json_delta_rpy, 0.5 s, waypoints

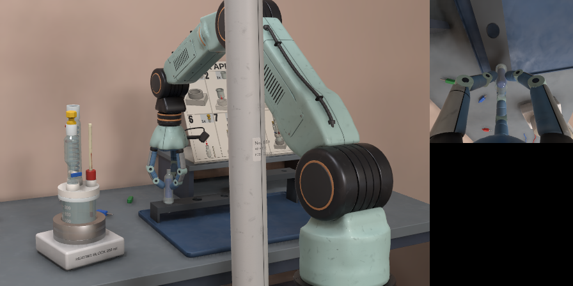R 578 49 979, 0 0 -100, -75 66 0, 16, tips 0 -16 146, 14 8 145, -14 8 145. Base. Camera -776 640 1403, 86 -46 -21, -46 -89 3

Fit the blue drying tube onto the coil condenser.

{"arm": {"position": {"x": 0.1, "y": 0.0, "z": 12.6}, "grip": 0.01, "thumb": {"thumb_x": 0.0, "thumb_y": 11.2, "thumb_z": -5.4}, "index": {"index_x": -14.4, "index_y": -8.0, "index_z": -8.1}, "middle": {"middle_x": 14.5, "middle_y": -8.2, "middle_z": -8.3}}, "base": {"forward": 0.0, "left": 0.1, "turn_left": 0.0}}
